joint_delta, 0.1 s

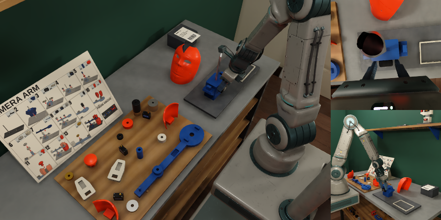R joints 32 13 -4 142 39 15 -72, 372 -180 98, 27 -1 -96, 0 -100 1, 51. Torso joints 501. Base. Camera 50 613 946, 39 -49 -78, -78 -63 0

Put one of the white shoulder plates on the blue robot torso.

R402433423483351573681500 B500500500
